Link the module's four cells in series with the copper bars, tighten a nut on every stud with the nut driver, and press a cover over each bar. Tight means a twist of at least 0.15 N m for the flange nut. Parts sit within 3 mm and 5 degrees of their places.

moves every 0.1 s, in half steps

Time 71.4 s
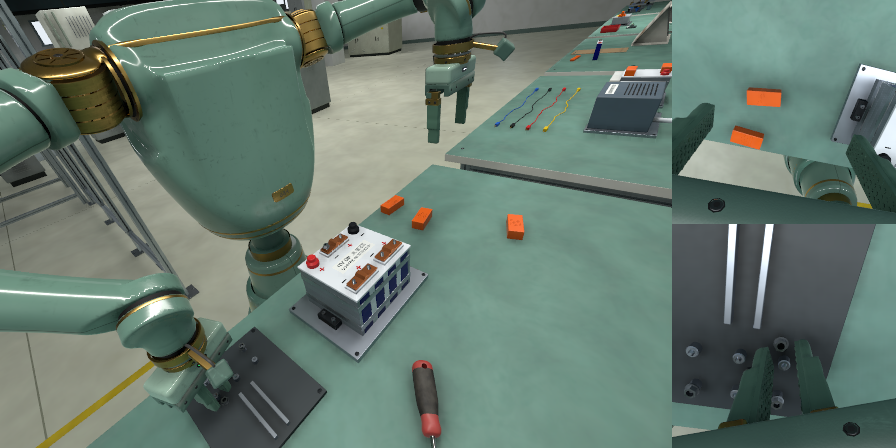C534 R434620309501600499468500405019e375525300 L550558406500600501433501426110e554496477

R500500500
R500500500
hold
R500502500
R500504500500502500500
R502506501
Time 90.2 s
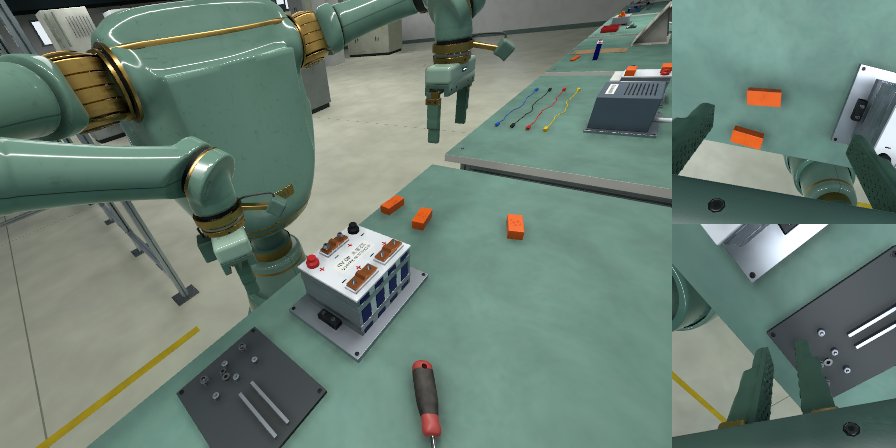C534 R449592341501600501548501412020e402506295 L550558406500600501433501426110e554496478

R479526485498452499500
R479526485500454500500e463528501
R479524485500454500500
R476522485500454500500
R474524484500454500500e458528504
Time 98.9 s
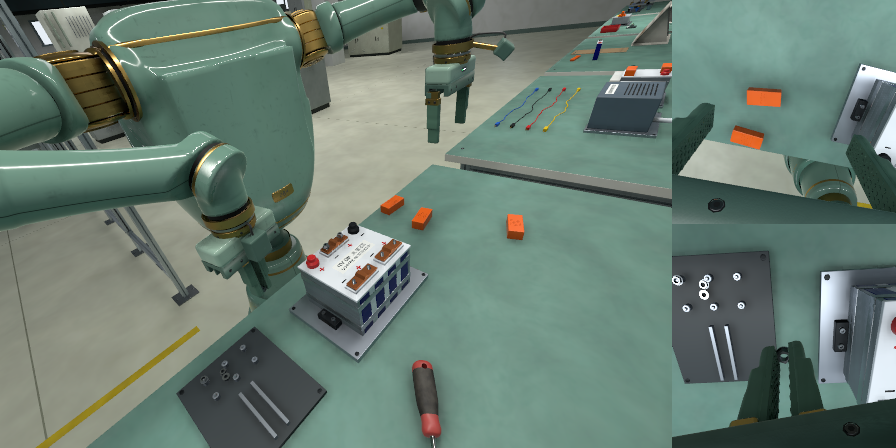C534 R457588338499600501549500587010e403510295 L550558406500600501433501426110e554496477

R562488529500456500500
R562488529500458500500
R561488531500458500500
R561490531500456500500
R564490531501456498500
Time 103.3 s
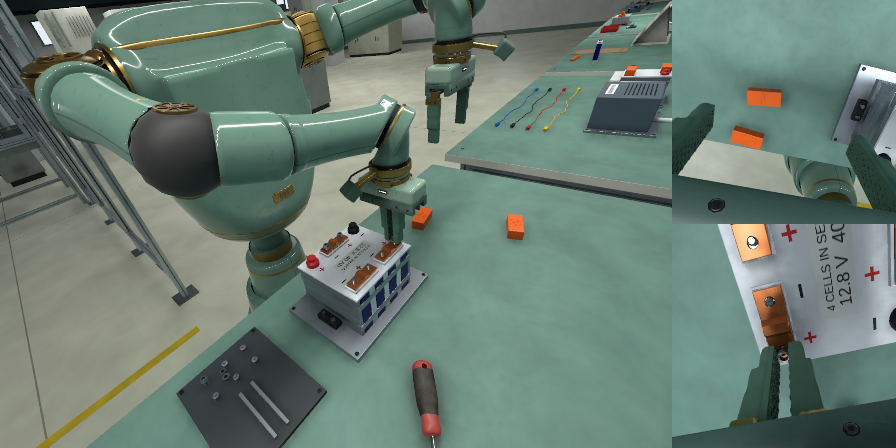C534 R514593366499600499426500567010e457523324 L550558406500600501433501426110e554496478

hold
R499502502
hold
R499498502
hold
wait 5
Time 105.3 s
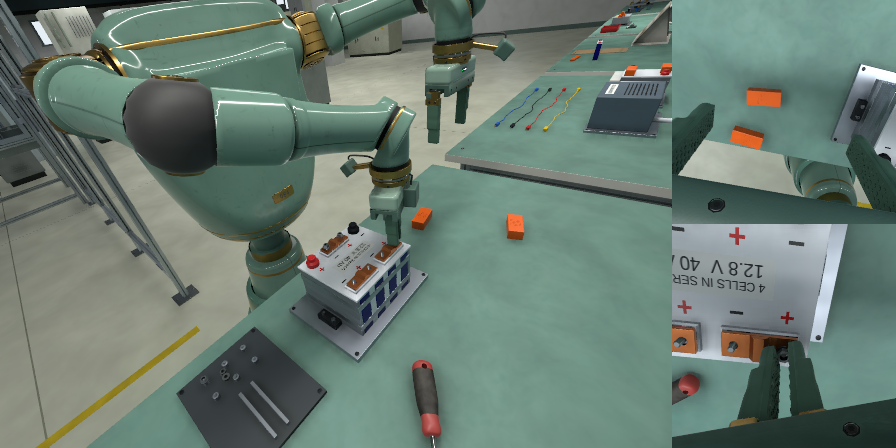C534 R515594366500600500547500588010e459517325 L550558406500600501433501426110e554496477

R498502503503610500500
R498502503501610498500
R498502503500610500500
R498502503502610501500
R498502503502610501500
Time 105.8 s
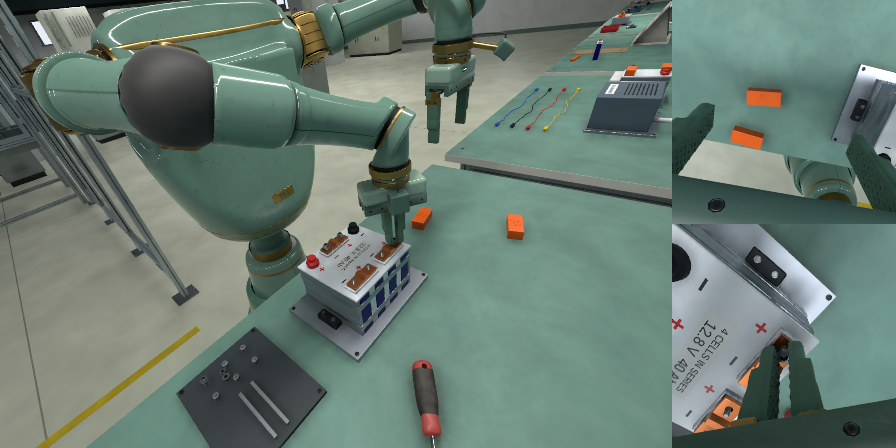C534 R515594366501600501599499510010e460511326 L550558406500600501433501426110e554496477

R498502503502610501500
R498502503500610500500
R498502503500610500500
R498502503501610498500
R498502503503610500500
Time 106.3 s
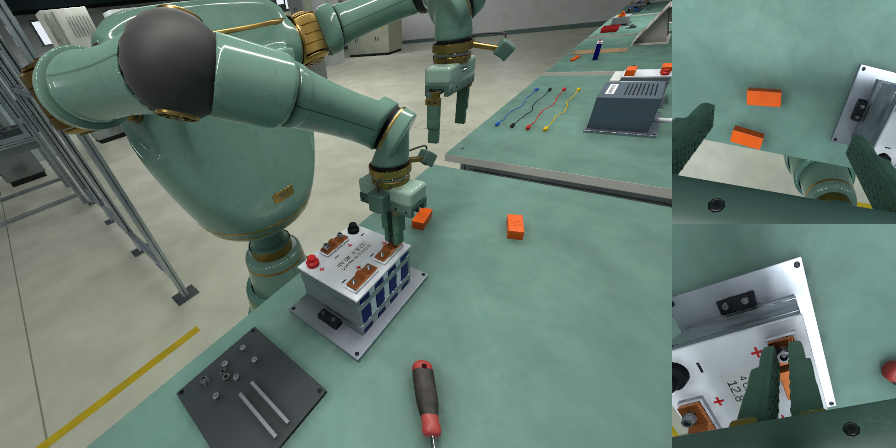C534 R515594365502600500564499423009e462504329 L550558406500600501433501426110e554496477

R498502503502610501500
R498502503502610501500
R498502503500608500500
R498502503501608498500
R498502503501610498500
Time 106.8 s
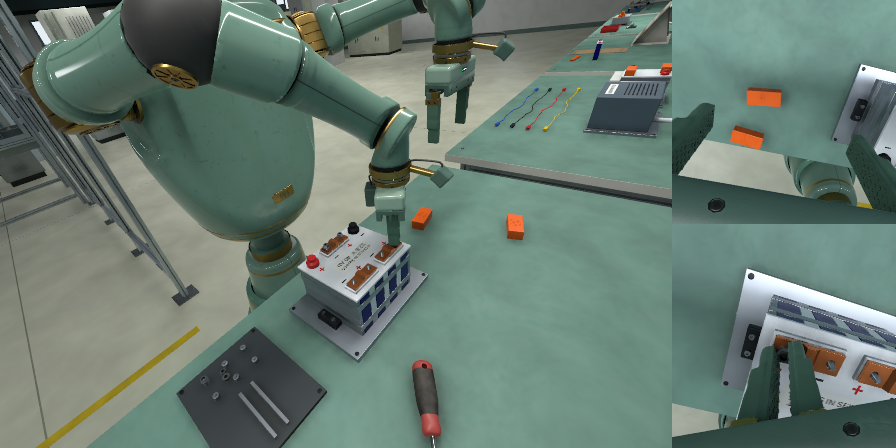C534 R515594365502600499471499404010e464498334 L550558406500600501433501426110e554496477

R498502503502610501500
R498502503502600501500
R498502503502586501500
R498502503500568500500
R498502503500552500500
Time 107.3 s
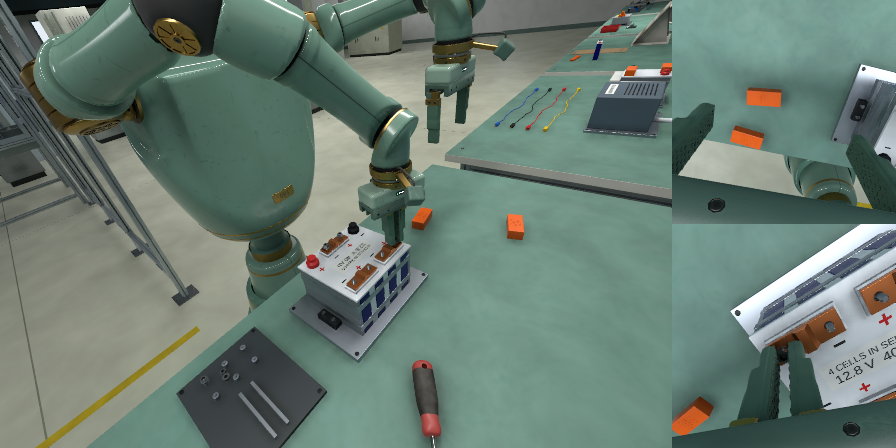C534 R514594365501600498410500456010e466492339 L550558406500600501433501426110e554496477

R498502503501530498500
R498502503501514498500
hold
hold
R499500502500500500510
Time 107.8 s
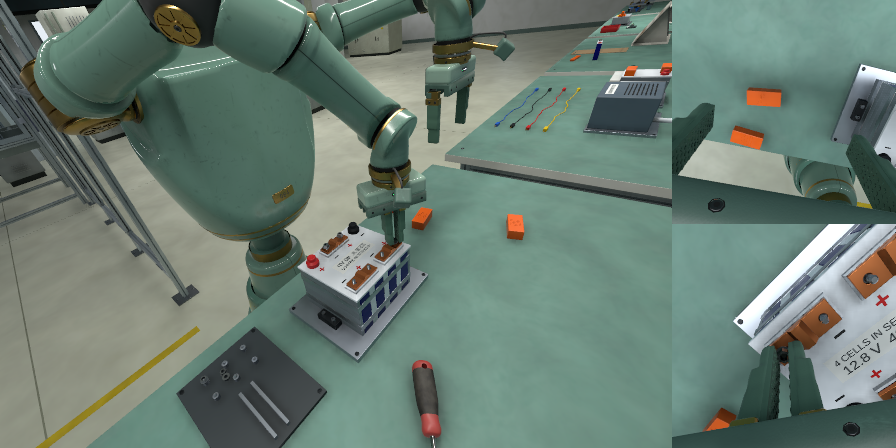C534 R514594365501600498405501469010e466491341 L550558406500600501433501426110e554496478

hold
hold
hold
hold
hold
R498498499
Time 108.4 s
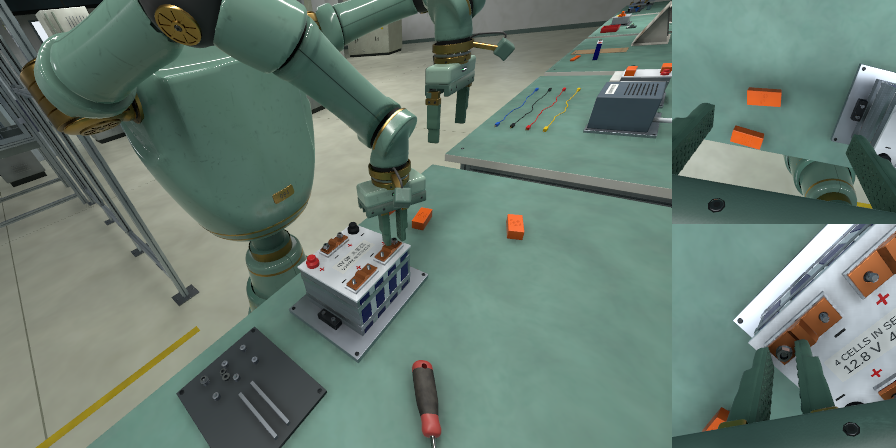C534 R514594365501600498405501469019e466491341 L550558406500600501433501426110e554496478

R498492499
R499486502502498501500e494500488
R499478502e489502480
R499470502e487500476
R500466500e486498478
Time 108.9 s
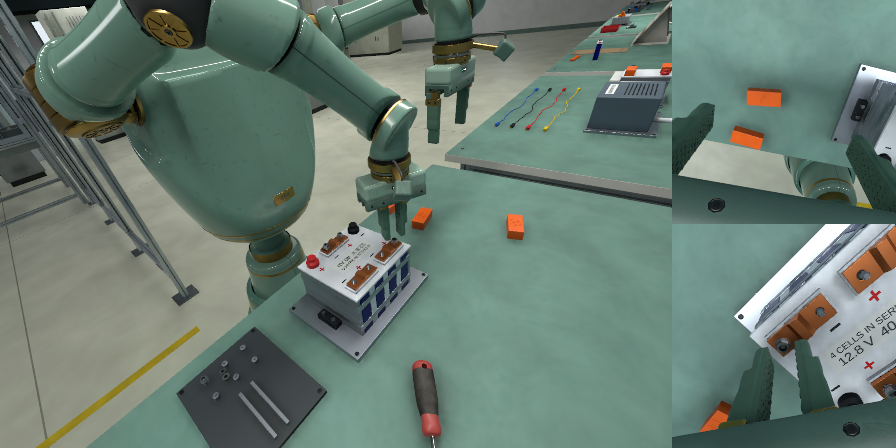C534 R514590365501600499405500469020e464491337 L550558406500600501433501426110e554497478

R500468500e489498480 Le500494500
R497478500e492502484
R501480498e494500488
R497496500
hold
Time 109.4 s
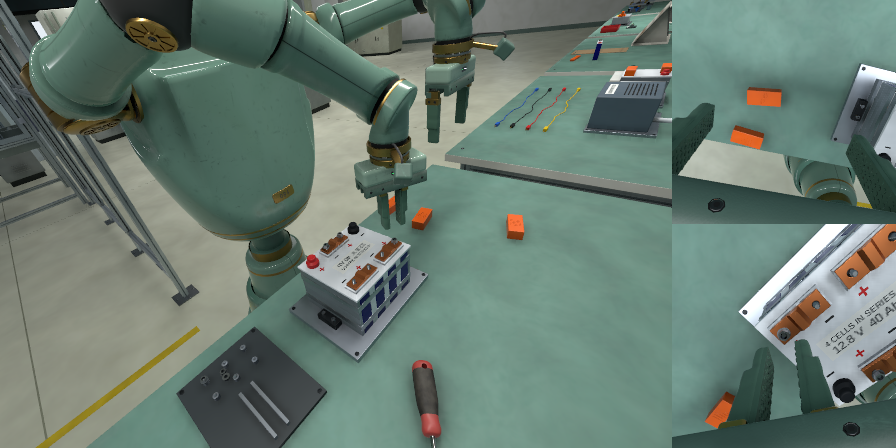C534 R514584365501600499405500469020e462490333 L550558406500600501433501426110e554496478

hold
hold
R486498492500490500500
R472498485500480500500
R456500476498468499500
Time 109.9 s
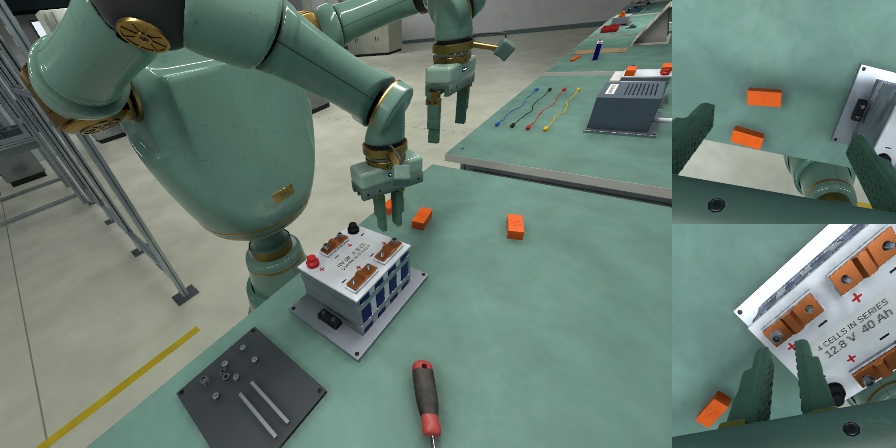C534 R511584363501600499407500462020e461490331 L550558406500600501433501426110e554496478

R444500472500458500500
R437500468499454502500
R437500465499454502500
R437500465499454502500
R434500468499454502500
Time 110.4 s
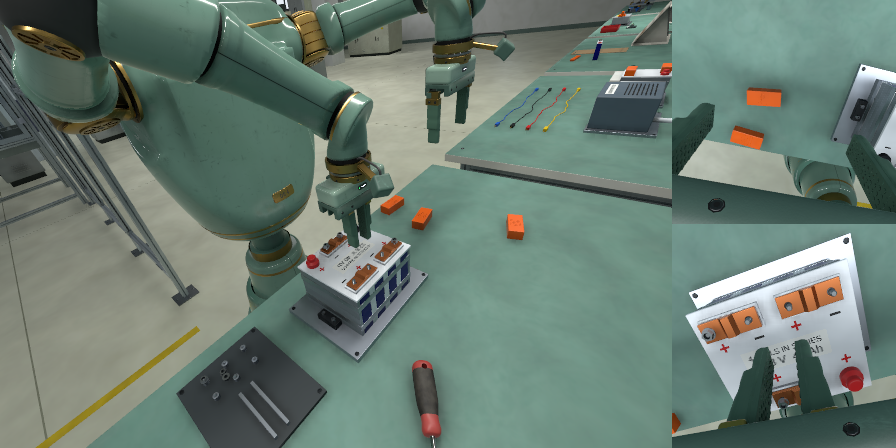C534 R498584356501600499427500432020e449489318 L550558406500600501433501426110e554496478

R436502469499454502500
R437504468499454502500
R438502466500454503500
R437498465500454503500
R437498468500454500500
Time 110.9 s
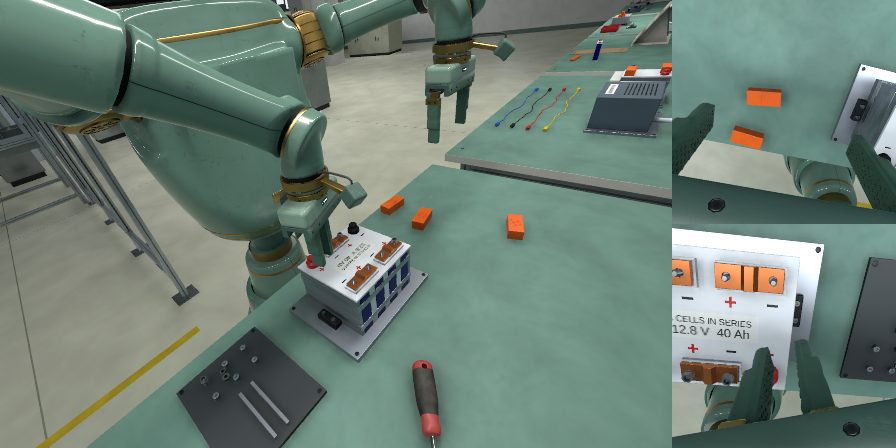C534 R480585346501600499465499406020e435490307 L550558406500600501433500426110e554496478

R438502471500454500500
R438504471499454502500e433518467
R439504469499454502500e424532466
R441508468499454502500 Le500502500
R444516472499454502500
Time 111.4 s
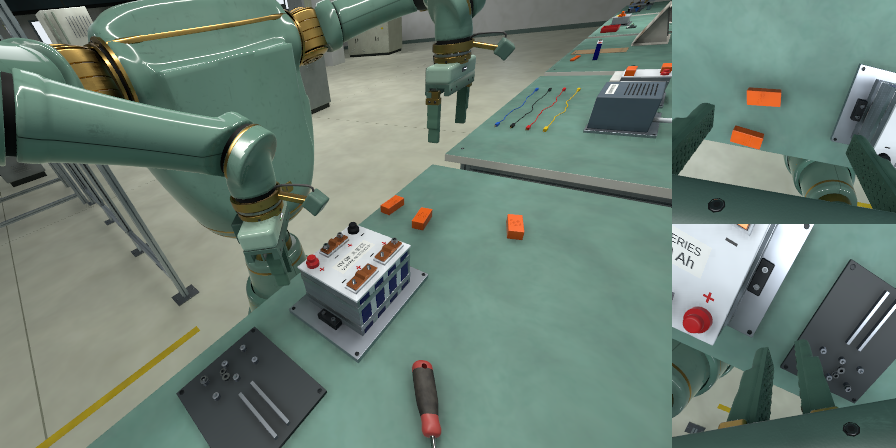C534 R465586338502600499506499400020e416496299 L550558406500600500433500426110e554495477

R447520475499454502500e429540482
R450518474500454500500
R445524478500454500500e428544491
R445526478499454502500e425548496 Le500504500
R447526478499454502500
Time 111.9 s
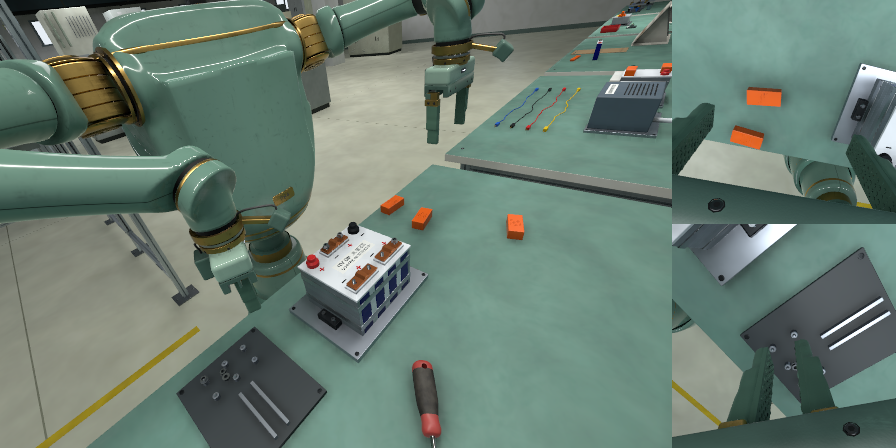C534 R451592332501600500547499412020e396507295 L550559406500600501433501426110e554497478

R448522476500454500500
R445526478500454500500e424532510
R447524475500454500500
R447526475499454502500
R448524476497454500500
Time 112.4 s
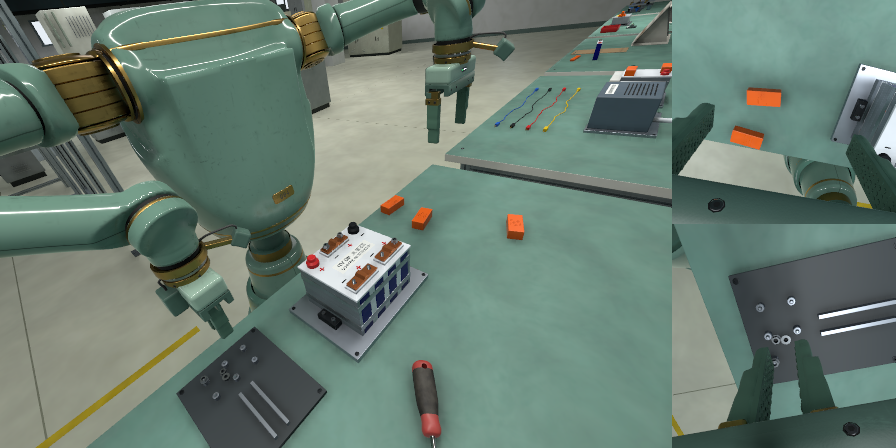C534 R438598325501600501579500438020e377513298 L550558406500600501433501426110e554496478

R448524476499454502500
R450526477500454500500e438518525
R455532478500456500500
R461540482500460500500
R472552488500474500500
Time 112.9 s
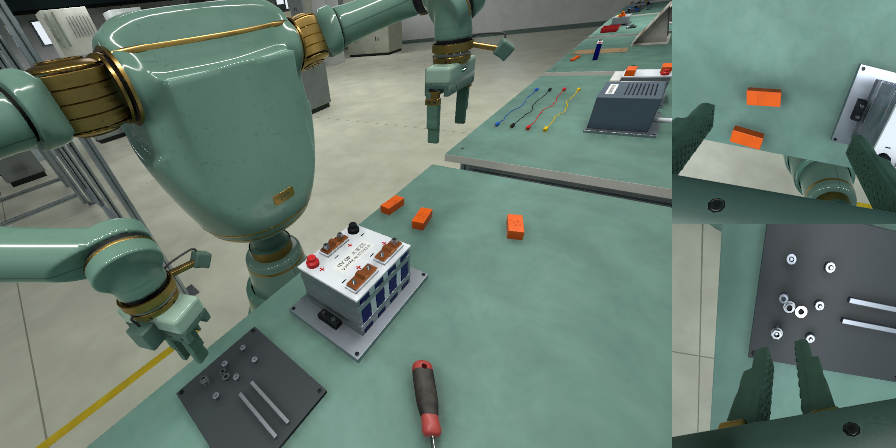C534 R426606320501600501597500474020e364517303 L550558406500600501433501426110e554497478

R482560495
R492550497
R498534499
R502516501
R499506502
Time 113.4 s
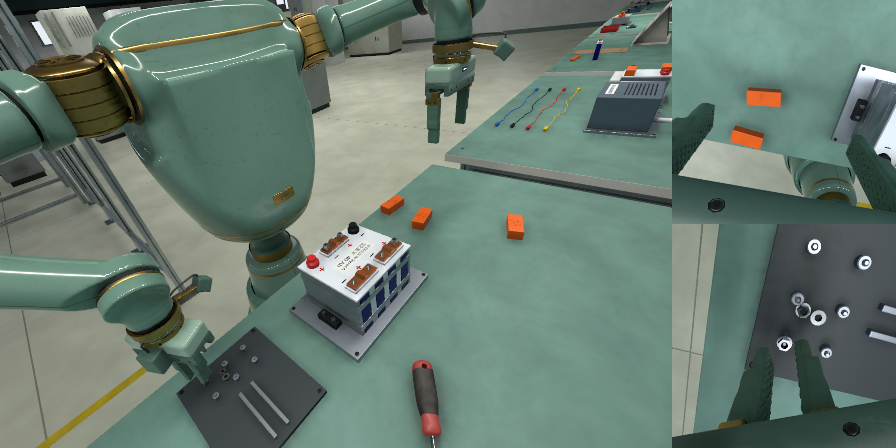C534 R424618319500600501598500478020e367520302 L550558406500600501433501426110e554497478

hold
hold
hold
R502500501
R502502501
R502504501
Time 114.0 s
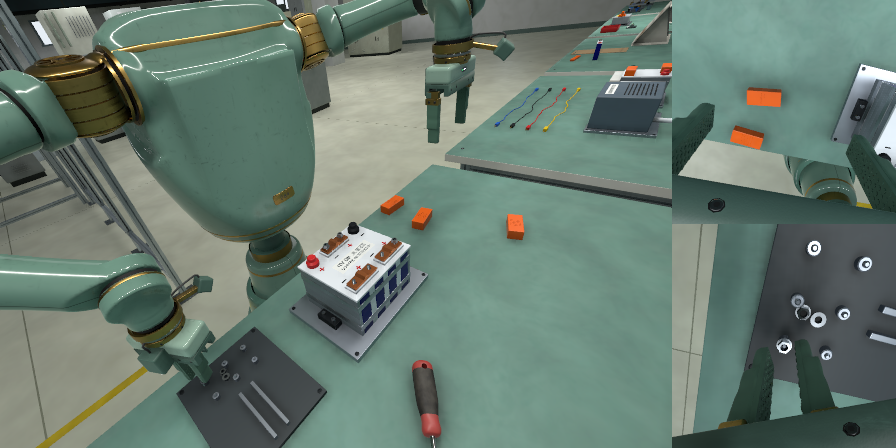C534 R424618319501600501598500478020e367520302 L550558406500600501433501426110e554497478

R500506500
R500508500
R500508500
R500508500
R500510503
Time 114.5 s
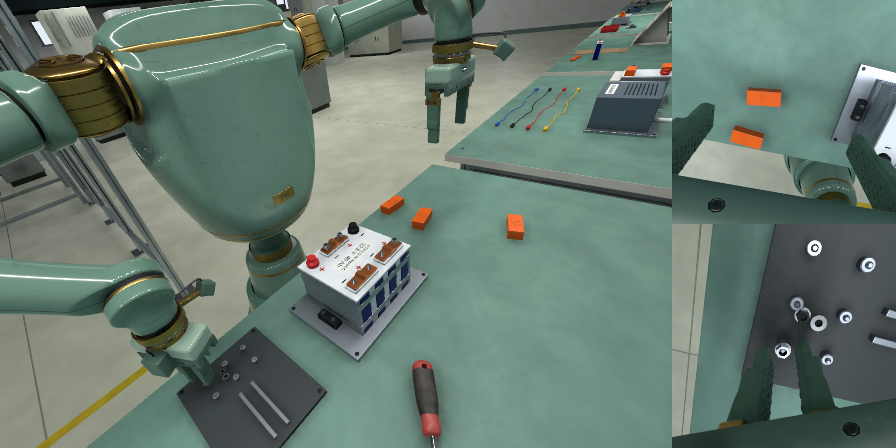C534 R424620319501600501597500478020e368521302 L550558406500600501433501426110e554497478

R500508503
R500504500
hold
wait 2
R499500502498500499497
R499502502
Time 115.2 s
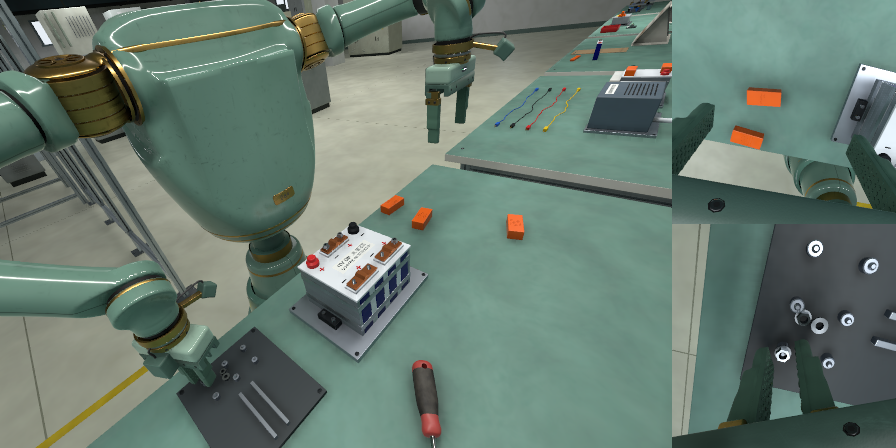C534 R424621319501600501598499478017e369522301 L550558406500600501433501426110e554497478

hold
hold
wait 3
R500500500500500500497
hold
R500500500500500500497
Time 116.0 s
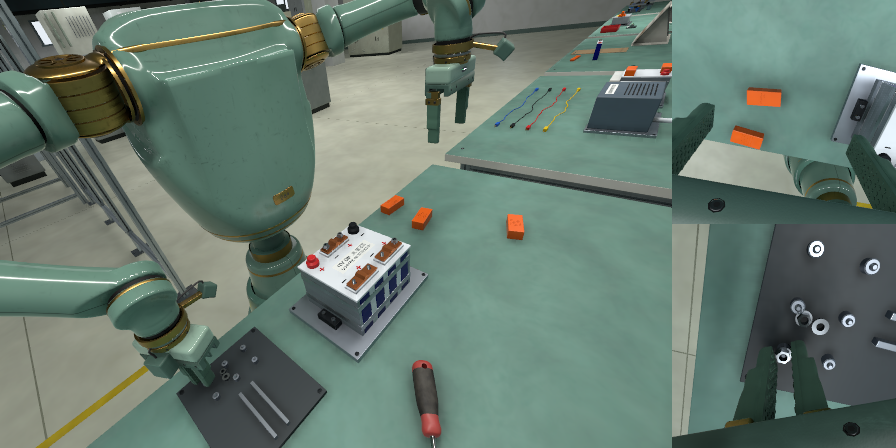C534 R424622319501600500598499478014e369522301 L550558406500600501433501426110e554497478

hold
R499498502500500500497
hold
hold
R500500500
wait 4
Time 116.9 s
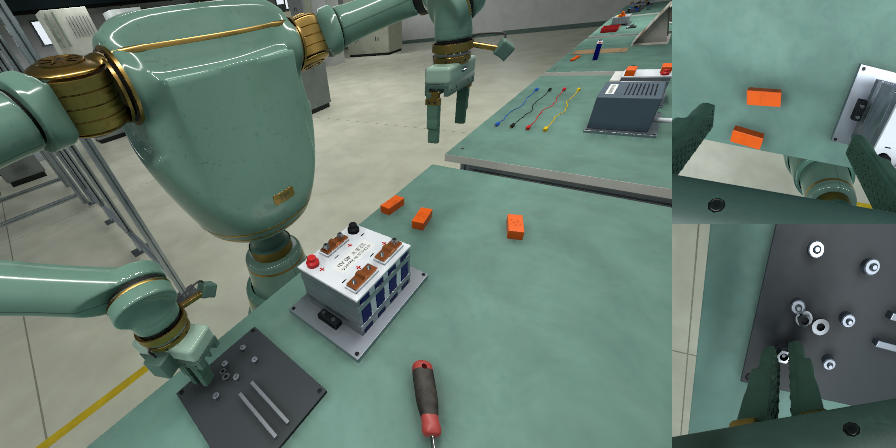C534 R424622319501600500598499478010e369522301 L550558406500600501433501426110e554497478

R499492502
R499484502
R502472501
R504462501500498500500
R512454504499488502500
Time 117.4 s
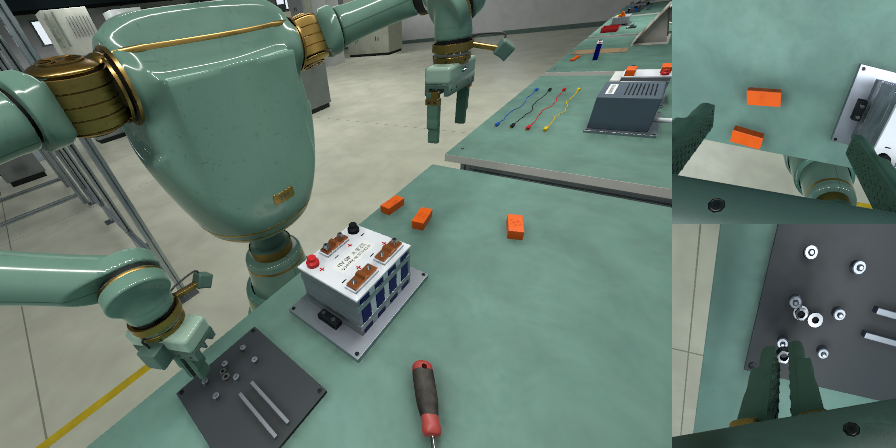C534 R424615319501600500598499479010e366520302 L550558406500600501433501426110e554497478

R520454509500476503500
R530460516502464501500
R535466520500458500500
R539470520500456500500
R539470520502456501500
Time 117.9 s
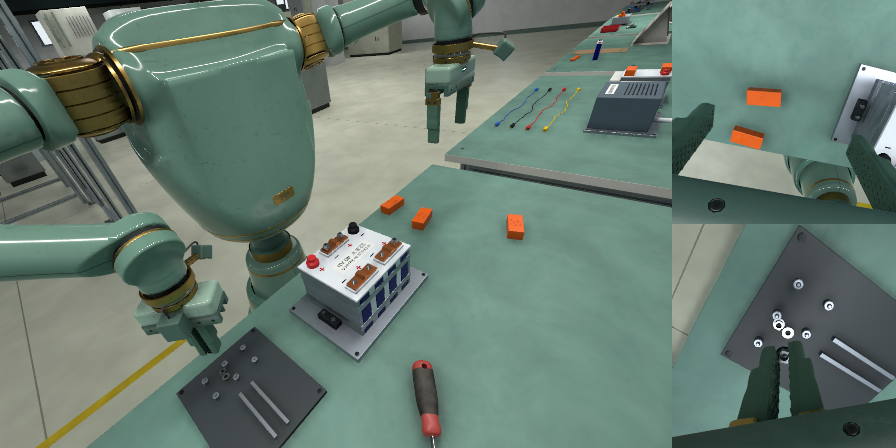C534 R433606324500600501599500513010e371518300 L550558406500600501433501426110e554497478

R539470520502456501500
R539468520500456500500
R538468522500456500500
R537468524500456500500
R537470524500456500500
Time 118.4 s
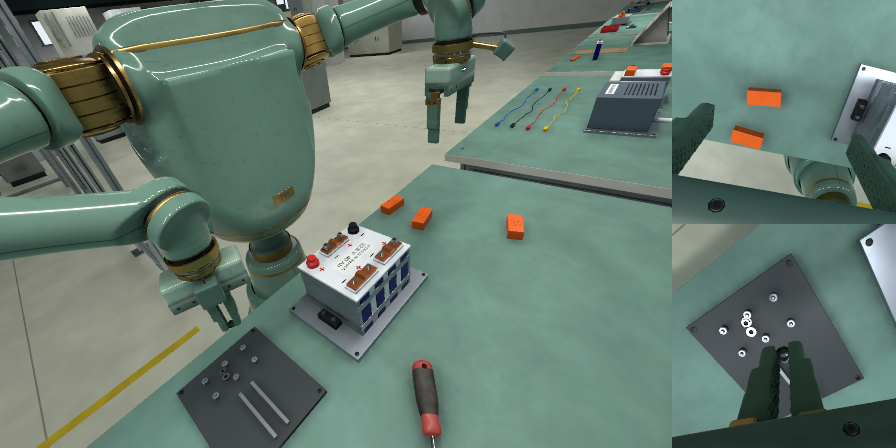C534 R443597330499600501586500551010e383516297 L550558406500600501433501426110e554497478

R537470524502456501500
R538470522502456501500
R539470520501456498500
R541472522501456498500
R544476524500458500500
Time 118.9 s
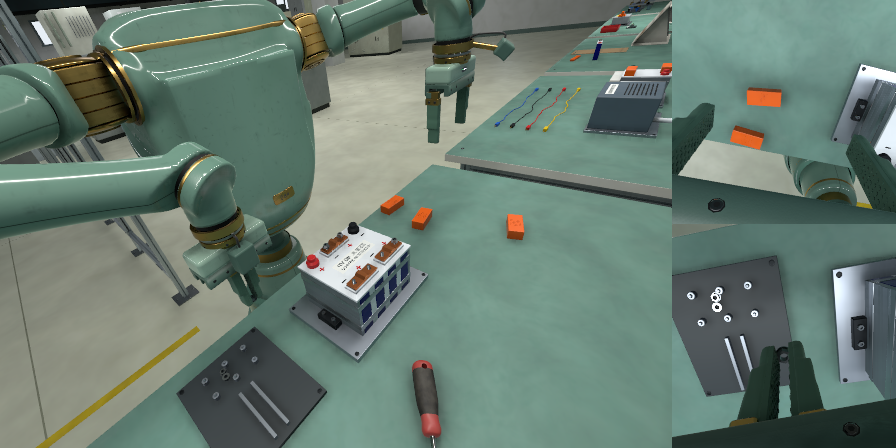C534 R453590336499600501559500581010e396512295 L550558406500600501433501426110e554497478

R552482527502458501500
R559488532502456501500
R563490532500456500500
R564490531501456498500
R562490529501456498500
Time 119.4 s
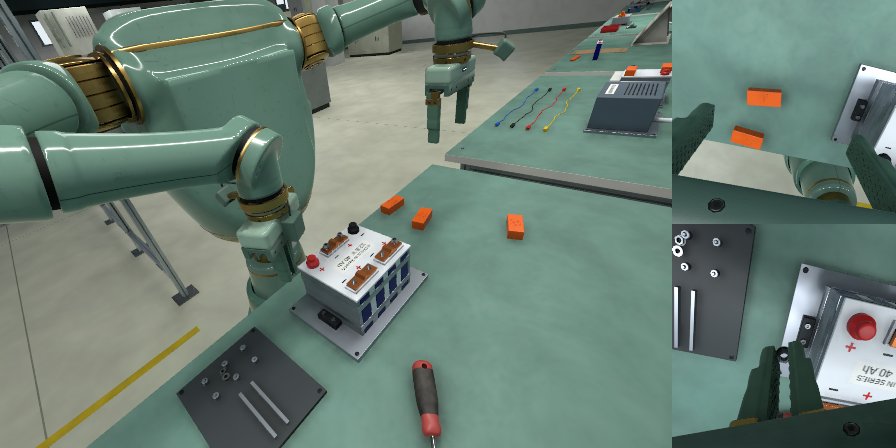C534 R468587344498600501523500597010e415511297 L550558406500600501433501426110e554497478

R562492529501456498500
R564490531501456498500
R566488532501458498500
R563490532498458499500
R561492531498456499500
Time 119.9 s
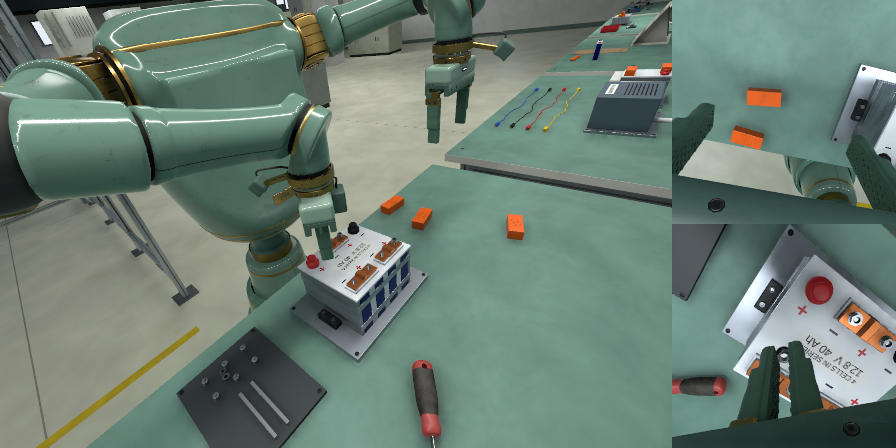C534 R484585352498600500484500599010e432512303 L550558406500600501433501426110e554497478

R562492529501456498500
R561492528501456498500
R555496522501456498500
R551502514501456498500
R546508508501458498500
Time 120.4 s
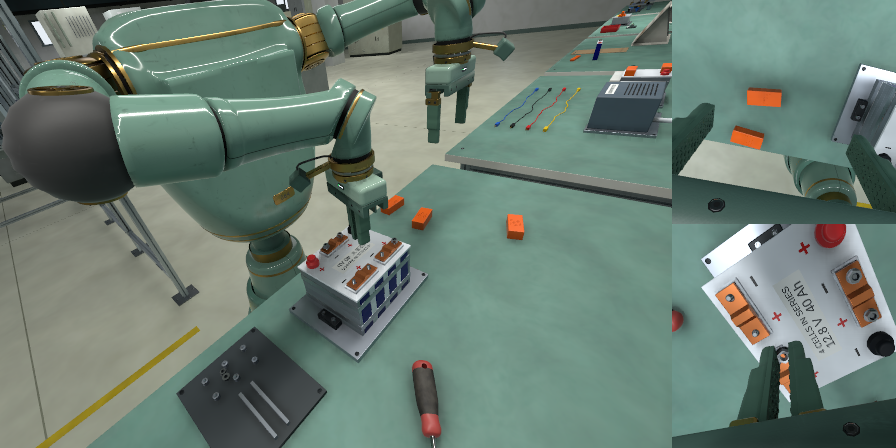C534 R499584357498600500446499584010e445515310 L550558406500600501433501426110e554497478

R543512506498458499500
R537520504498460499500
R529526504501466498500
R516528502501480498500
R507526500
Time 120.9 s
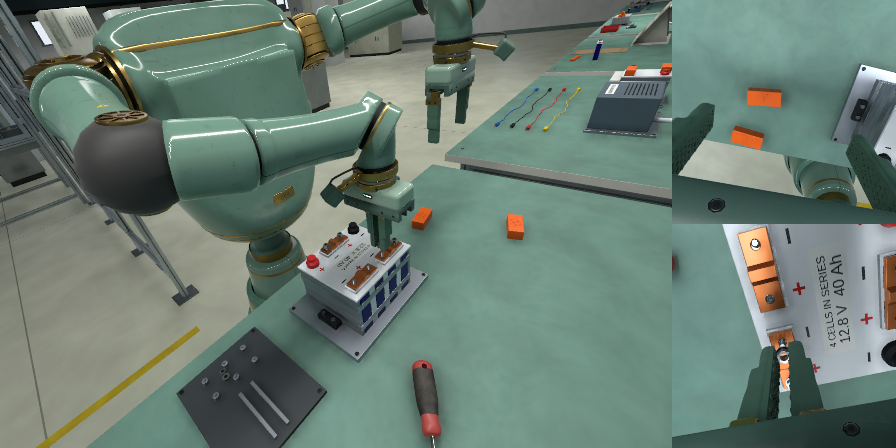C534 R507590358498600500425499566010e450522315 L550558406500600501433501426110e554497478

R500516500
R499506502
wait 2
R500500500
hold
R500502500
R498502499
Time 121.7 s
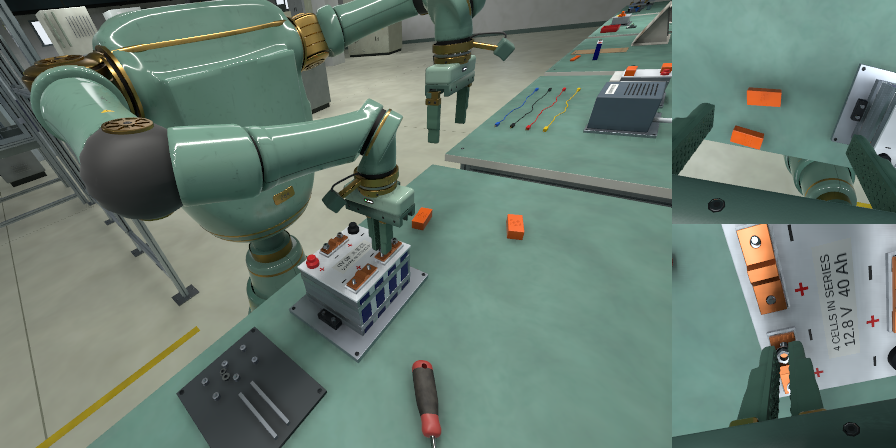C534 R507592358499600500425499567010e450524316 L550558406500600501433501426110e554497478

R500502497
hold
R500500500
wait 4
R499500502
R496500502
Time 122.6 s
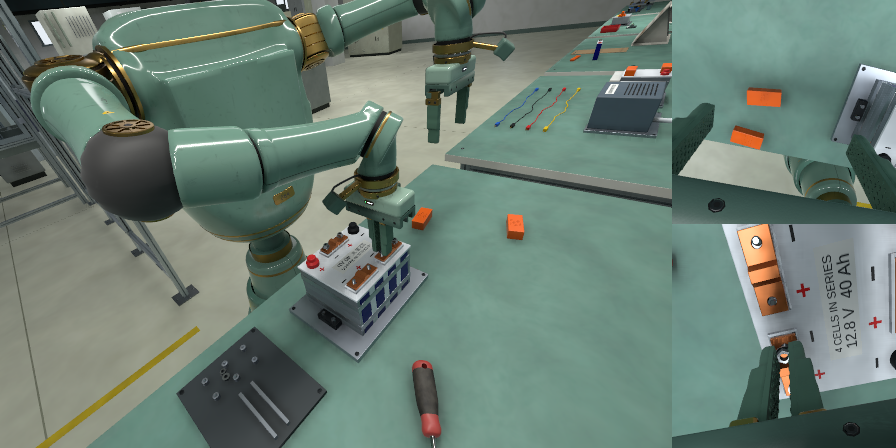C534 R507592358499600500425499567010e450524316 L550558406500600501433501426110e554497478

R496502502
hold
R500502500
R500502500
R499502502
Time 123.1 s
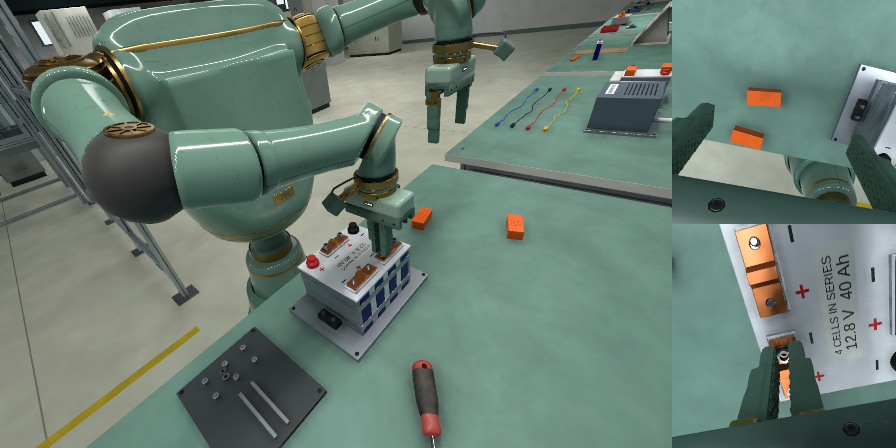C534 R507593358499600500425499567010e450525316 L550558406500600501433501426110e554497478

R499502502
hold
R499502502
hold
hold
R499498502
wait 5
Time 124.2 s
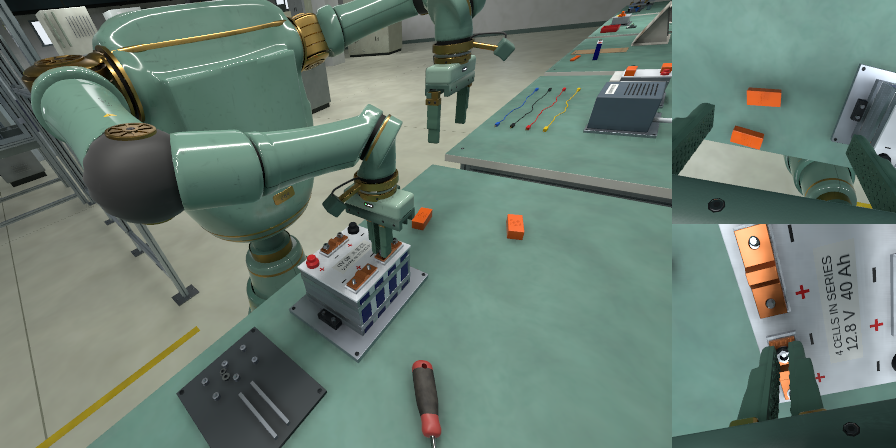C534 R507594358499600499425499567010e450525316 L550558406500600501433501426110e554497478

R499500502500512500500
R499502502500530500500
R499502502500556500500
R499504502500580500500
R499502502500596500500
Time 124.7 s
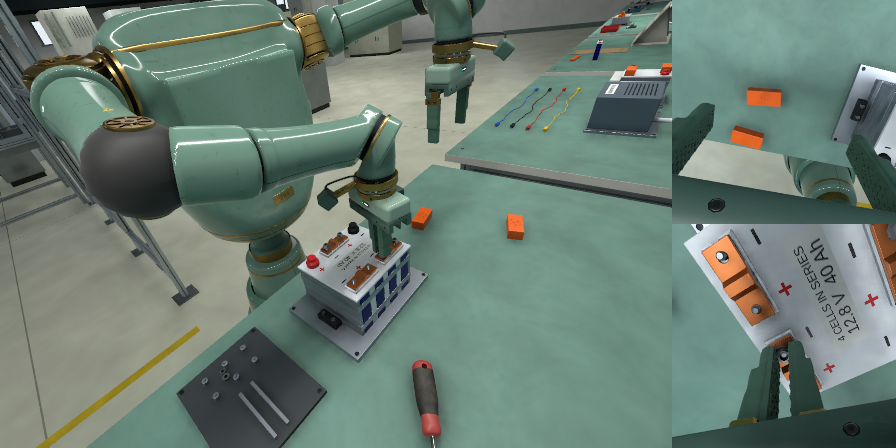C534 R507594358499600500454500589010e450523316 L550558406500600501433501426110e554497478

R499502502499604502500
R499502502499608502500
R499502502500610500500
R499502502500610500500
R499502502500608500500
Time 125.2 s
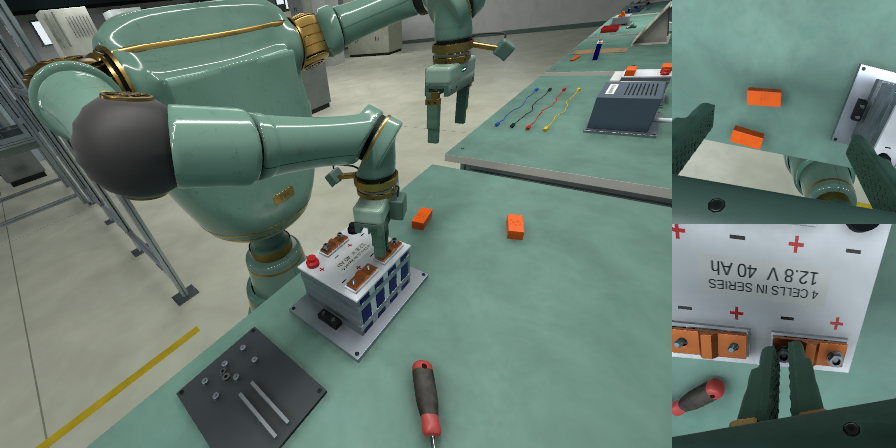C534 R507594358499600501547500588010e452518317 L550558406500600501433501426110e554497478

R499500502499610502500
R499502502499608502500
R499502502500608500500
R499500502500608500500
R499500502500610500500
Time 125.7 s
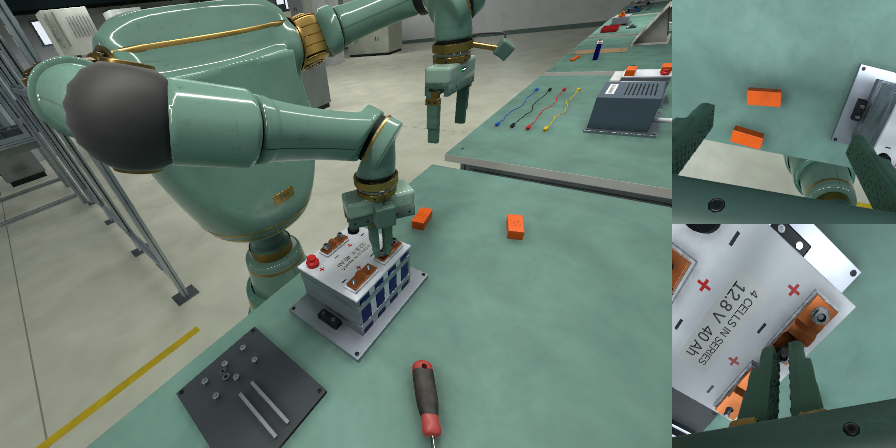C534 R508594358500600502599500510010e454512318 L550558406500600501433501426110e554497478

R499502502499608502500
R499502502499608502500
R499502502500608500500
R499500502500610500500
R499500502500610500500
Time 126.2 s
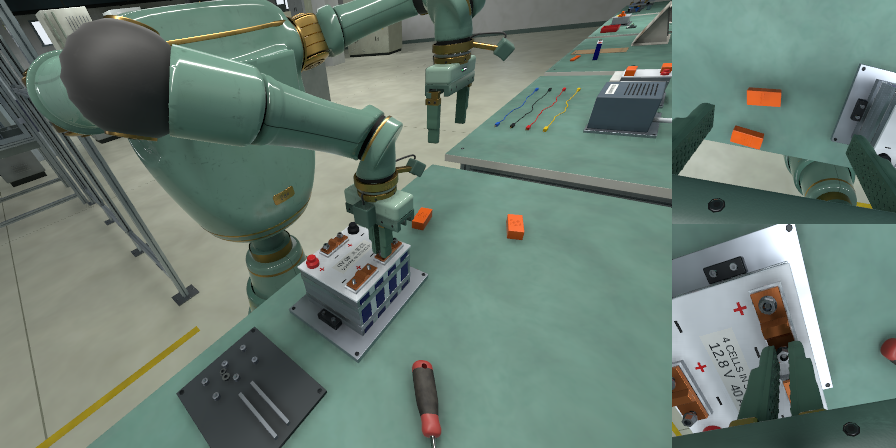C534 R508594357501600501564500423010e456505320 L550558406500600501433501426110e554497478

R499500502500608500500
R499502502500608500500
R499502502499608502500
R499500502499608502500
R499500502500608500500
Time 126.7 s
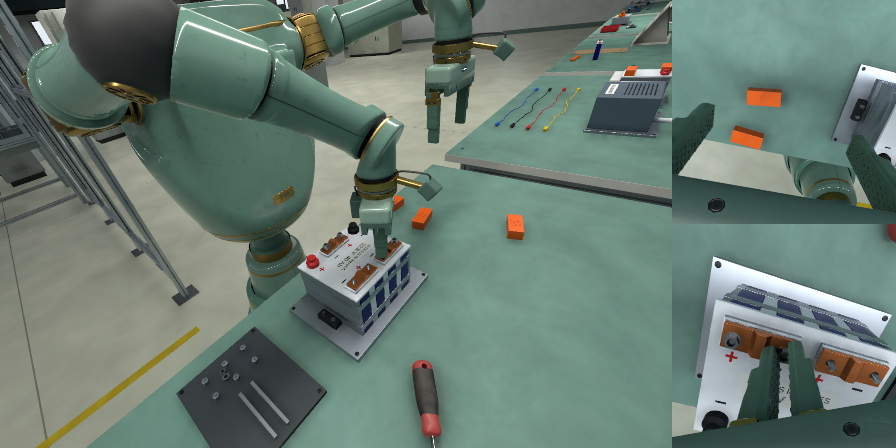C534 R508594357500600499472499404010e458498325 L550558406500600501433501426110e554497478

R499502502500610500500
R499502502500600500500
R499500502500586500500
R499500502500566500500
R499500502500548500500
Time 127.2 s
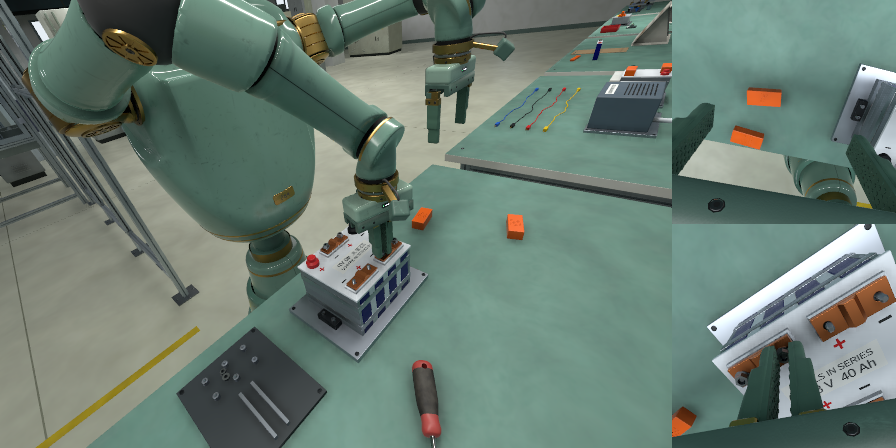C534 R507594357500600499410499456010e460492330 L550558406500600501433501426110e554497478

R499500502500530500500
hold
hold
R500500500500500500510
hold
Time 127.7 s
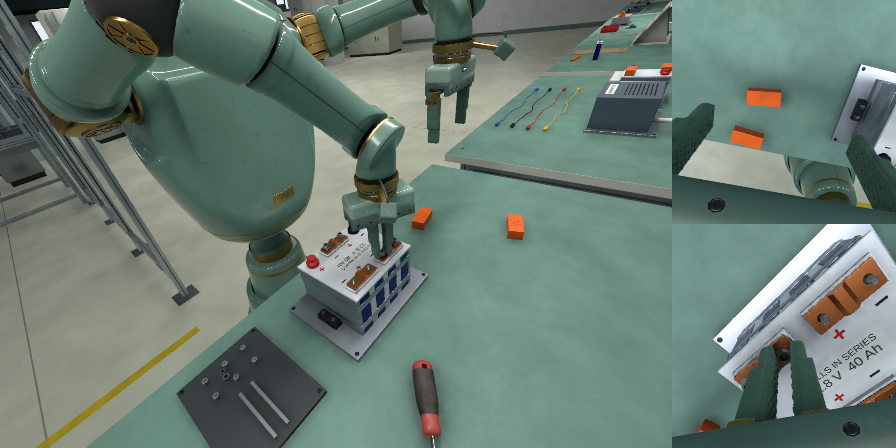C534 R507594357500600499405499469019e461491331 L550558406500600501433501426110e554497478

hold
hold
hold
R499494502
R499488502e495498494
R499480502500498500500e490500486
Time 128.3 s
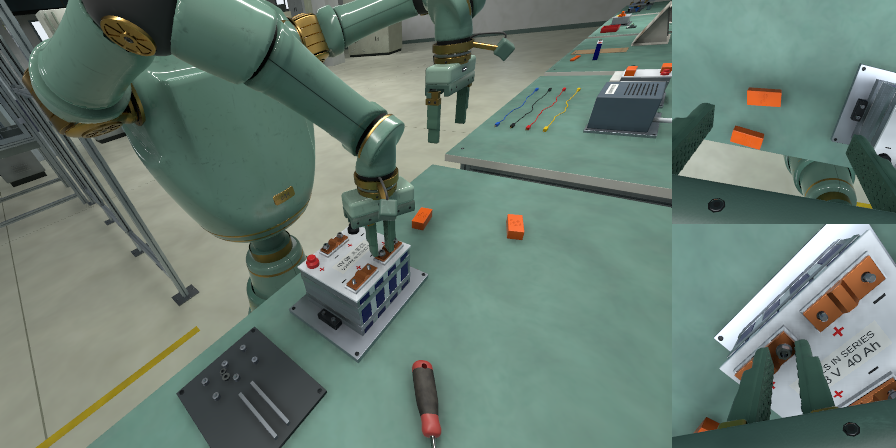C534 R507593357500600499405499469020e460491330 L550558406500600501433501426110e554497478

R500472500e485500480
R498466499e483498478
R497468500
R500472500
R500480500
